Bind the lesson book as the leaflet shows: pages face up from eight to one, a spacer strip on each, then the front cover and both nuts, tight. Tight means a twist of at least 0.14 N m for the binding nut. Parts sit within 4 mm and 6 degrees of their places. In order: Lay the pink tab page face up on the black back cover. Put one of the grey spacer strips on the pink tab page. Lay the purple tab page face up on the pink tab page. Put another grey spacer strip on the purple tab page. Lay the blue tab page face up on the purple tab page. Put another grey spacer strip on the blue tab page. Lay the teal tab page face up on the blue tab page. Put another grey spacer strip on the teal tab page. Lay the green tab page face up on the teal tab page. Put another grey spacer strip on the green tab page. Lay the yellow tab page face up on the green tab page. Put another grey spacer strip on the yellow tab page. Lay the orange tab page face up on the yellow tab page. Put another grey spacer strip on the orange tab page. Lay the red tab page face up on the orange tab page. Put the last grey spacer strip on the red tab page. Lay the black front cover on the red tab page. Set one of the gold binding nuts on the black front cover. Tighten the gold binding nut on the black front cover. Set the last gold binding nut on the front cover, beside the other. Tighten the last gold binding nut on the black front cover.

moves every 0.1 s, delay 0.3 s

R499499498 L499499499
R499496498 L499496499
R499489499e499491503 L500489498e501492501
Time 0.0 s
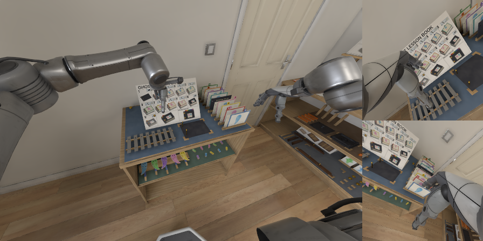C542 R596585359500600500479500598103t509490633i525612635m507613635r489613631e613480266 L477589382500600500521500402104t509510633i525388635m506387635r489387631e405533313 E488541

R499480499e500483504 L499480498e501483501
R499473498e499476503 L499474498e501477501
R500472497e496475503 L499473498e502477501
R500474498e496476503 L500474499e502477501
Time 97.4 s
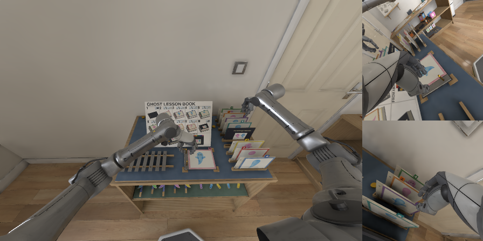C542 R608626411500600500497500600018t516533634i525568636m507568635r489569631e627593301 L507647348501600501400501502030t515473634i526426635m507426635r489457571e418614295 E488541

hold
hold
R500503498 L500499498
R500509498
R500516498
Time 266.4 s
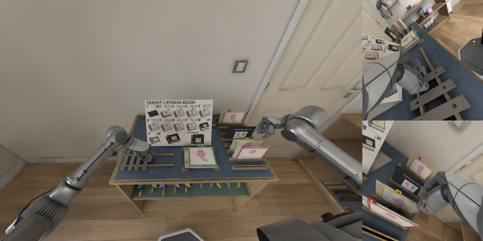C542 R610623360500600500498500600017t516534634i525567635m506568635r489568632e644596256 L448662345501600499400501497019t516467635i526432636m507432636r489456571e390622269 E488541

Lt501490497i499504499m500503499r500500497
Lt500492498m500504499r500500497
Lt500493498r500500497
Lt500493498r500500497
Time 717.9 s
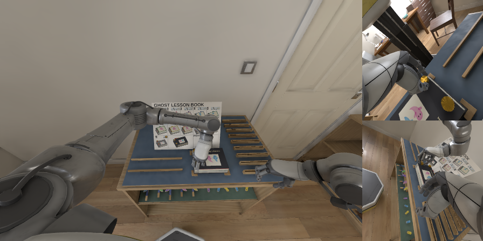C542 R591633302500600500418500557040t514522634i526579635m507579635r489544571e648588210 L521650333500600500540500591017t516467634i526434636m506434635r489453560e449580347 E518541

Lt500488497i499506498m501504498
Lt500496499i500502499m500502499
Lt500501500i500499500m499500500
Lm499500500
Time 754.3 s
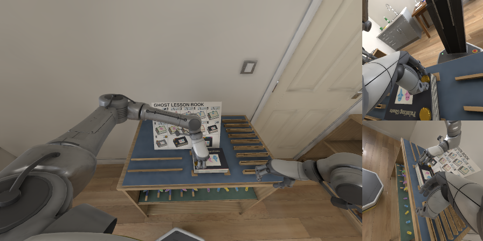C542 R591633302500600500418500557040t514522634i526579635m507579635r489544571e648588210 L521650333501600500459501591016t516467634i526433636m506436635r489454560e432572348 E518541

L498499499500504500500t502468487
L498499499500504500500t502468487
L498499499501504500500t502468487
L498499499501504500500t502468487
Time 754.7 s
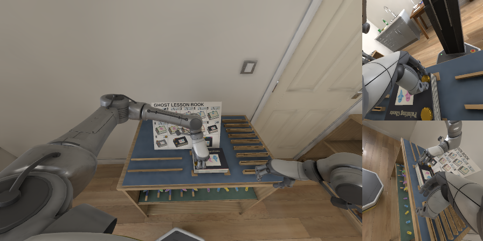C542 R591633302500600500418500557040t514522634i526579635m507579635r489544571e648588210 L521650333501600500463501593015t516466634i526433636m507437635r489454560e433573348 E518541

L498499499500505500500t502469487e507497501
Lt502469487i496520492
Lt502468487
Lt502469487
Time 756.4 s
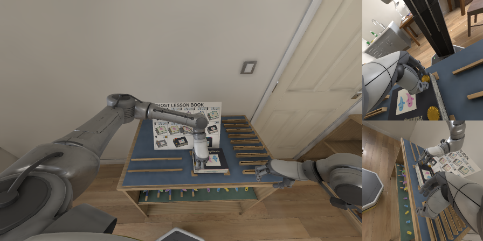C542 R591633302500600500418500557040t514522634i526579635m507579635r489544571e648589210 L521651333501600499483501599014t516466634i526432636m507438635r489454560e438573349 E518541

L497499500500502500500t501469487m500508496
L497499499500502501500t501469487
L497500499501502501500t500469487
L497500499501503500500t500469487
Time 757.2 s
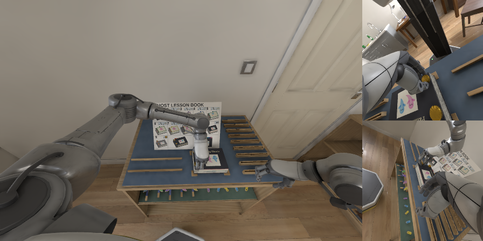C542 R591633302500600500418500557040t514522634i526579635m507579635r489544571e648589210 L521651333501600500490500599015t516466634i524432636m507438634r489454560e440573349 E518541

L496499499501502500500t499470487
L496499500500502501500t499469487m499507497
L496500500500502501500t499469487
L496500499501503500500t499470488
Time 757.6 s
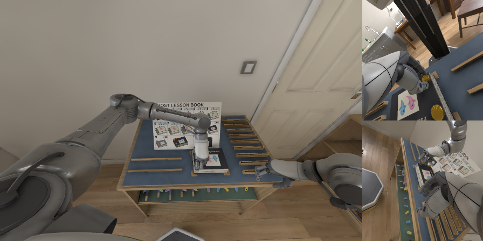C542 R591633302500600500418500557040t514522634i526579635m507579635r489544571e648589210 L521651333501600500494500600014t516466634i524431636m507439634r489454560e441573349 E518541

L497499499501504500500t499470487i499523491
L497499500500505500500t498470487
L496500500500505501500t498470487
L496500500501505501500t498470488m500504498
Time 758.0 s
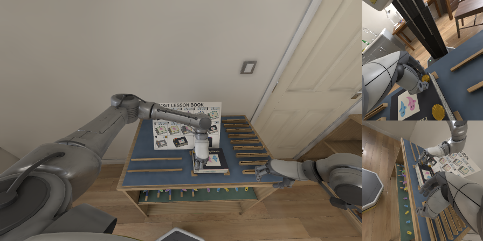C542 R591633302500600500418500557040t514522634i526579635m507579635r489544571e648589211 L521651333501600500498500600014t516466634i524431636m506439634r489454560e442573349 E518541

L496499500501505500500t498470488
L496499500500505500500t498471488
L496499500500505500500t498471488
L496499500501504501500t498471488m501505498
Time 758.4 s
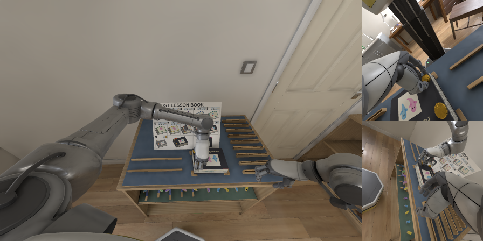C542 R591633302500600500418500557040t514522634i526579635m507579635r489544571e648589211 L521651333501600500505500600013t516465634i528432636m506440634r489454560e444573349 E518541

L496499500501504501500t498471488
L496499500500505500500t498471488i494523491
L496499500500505500500t498471488m500504498
Lt498471488m500503498
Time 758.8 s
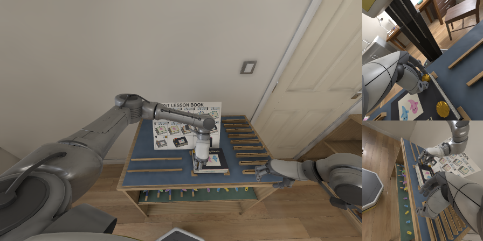C542 R591633302500600500418500557040t514522634i526579635m507579635r489544571e648589211 L521651333501600500511500599012t516465634i528432636m506440634r489454560e445573349 E518541

L496499500501502501500t497471488
Lt497471488
Lt497471488
Lt497471488
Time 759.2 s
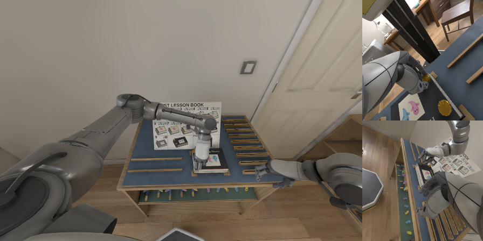C542 R591633302500600500418500557040t514522634i526579635m507579635r489544571e648589211 L521651333501600500516500599013t516465634i524431636m506441634r489454560e447573349 E518541

Lt497471488i498525490
Lt497471488
Lt496471488
Lt496471488
Lt496471488
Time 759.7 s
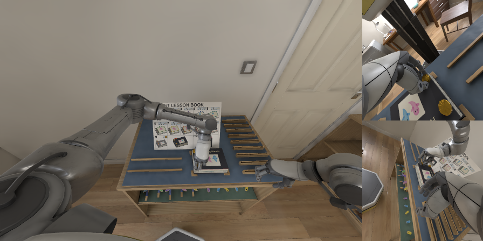C542 R591633302500600500418500557040t514522634i526579635m507579635r489544571e648589211 L521651333501600500517500598012t516465634i527431636m506441634r489454560e447573349 E518541

Lt496471488
Lt496471488
Lt496471488m501502499
Lt496471488
Lt496471488
L498499499500500500500t496471488
Lt496471488
Lt496471488
Lt496471488i493524490m500501500
Lt496471488
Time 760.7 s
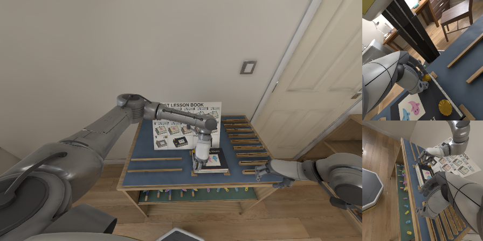C542 R591633302500600500418500557040t514522634i526579635m507579635r489544571e648589211 L522651333501600500517500599012t516465634i528432636m507441634r489454560e447573349 E518541

L499499499500500500500t497471488
Lt496471488
Lt496471488
Lt496471488
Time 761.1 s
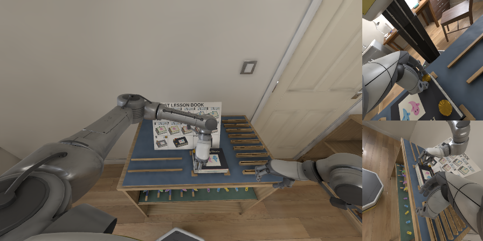C542 R591633302500600500418500557040t514522634i526579635m507579635r489544571e648589210 L522651333501600500517500599013t516465634i525431636m507441634r489454560e448573349 E518541

Lt496471488
Lt496471488
Lt495471488
Lt495471488
Lt497478492i500520493
Lt498492498i500507498
Lt500501500i499500500m500499500
Li499499500
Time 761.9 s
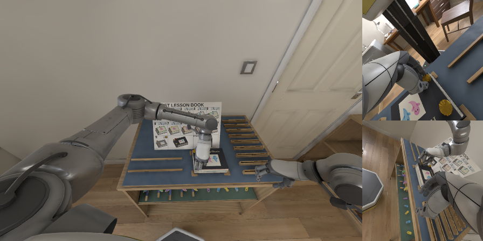C542 R591633302500600500418500557040t514522634i526579635m507579635r489544571e648589210 L522651333501600499517501599012t516465634i523431636m507441634r489454560e448573349 E518541

Li499499500m500498500
Lt500500499m500498500
Lt500502499i499498499m500496500
Lt499506500i500494500m500489501r500501503
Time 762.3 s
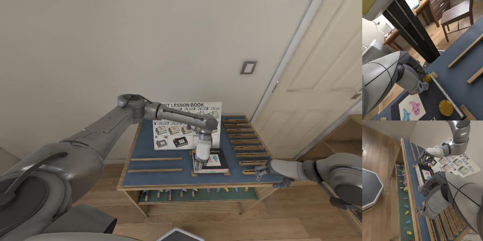C542 R591633302500600500418500557040t514522634i526579635m507579635r489544571e648589210 L522651333501600499517500599016t516467634i524429636m507440634r489454560e448573349 E518541

Lt499508501i501492500m500482501r500502506
Lt499505501i502495500m500487501r500503507
Li502499499m500495500r500501506
Li501502500m500501500r500500505
L498499500500499500500i501502500r500500503
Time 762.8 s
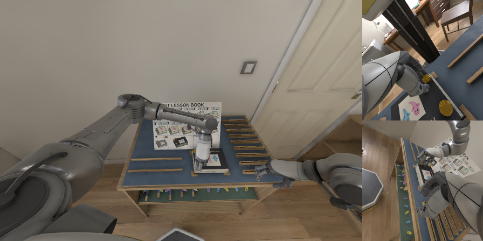C542 R591633302500600500418500557040t514522634i526579635m507579635r489544571e648589210 L522651333501600499517500599030t515472634i523423636m507428635r489455563e448573349 E518541

L495499500501492500500
L492500500501483500500r500500501
L493500500500467500500i500501500
L496500500499454499500e456502496
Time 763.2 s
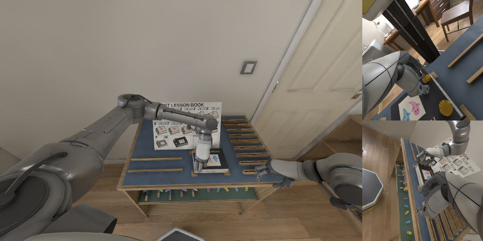C542 R591633302500600500418500557040t514522634i526579635m507579635r489544571e648589210 L522651333500600499516500599035t514475634i525423636m507424635r489456570e448573349 E518541

L498500500499447499500
L498500500500445499500
L498500499500446499500
L499499498500447498500e455515484
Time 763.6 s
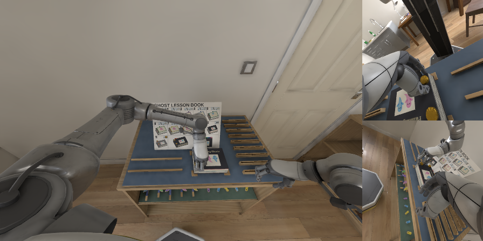C542 R591633302500600500418500557040t514522634i526579635m507579635r489544571e648589210 L520651333500600500483500599034t514475634i526424635m507424635r489456571e435574348 E518541

L499499497500447497500e457540474
L499498497500448497500
L499498499500464497500t500499500i500501500m500501500
L500499499500484498500t501495500i500505500m500505500
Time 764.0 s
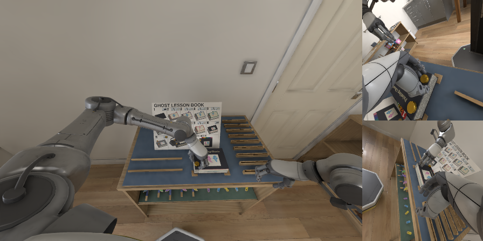C542 R591633302500600500418500557040t514522634i526579635m507579635r489544571e648589210 L520651333499600500415499552034t514475634i526424635m507424635r489456571e417575344 E518541

hold
Lt501495500i500505500m500505500
Lt501496500i500505500m500505500
Lt501496500i500505500m500505500
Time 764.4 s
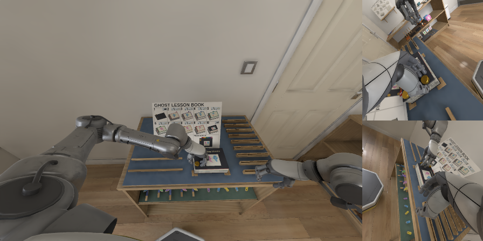C542 R591633302500600500418500557040t514522634i526579635m507579635r489544571e649589211 L520650333501600499400501504031t515473634i526426635m507426635r489456571e408590335 E518541

Lt500501500i500506500m500505500
Lt500496499i500503499m500502499
Lt502483495i498508497m500507497r500500498
Lt503471489i497513495m499512494r500500497
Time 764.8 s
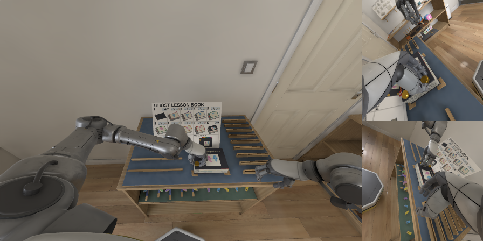C542 R591633302500600500418500557040t514522634i526579635m507579635r489544571e649589211 L520651333502600500400502504020t515468634i526432636m507432635r489456571e408590335 E518541

Lt504467487i497516494m499514493r500500497
Lt503468487r500500497
Lt503469488i498517494r500500497
Lt503469488r500500497
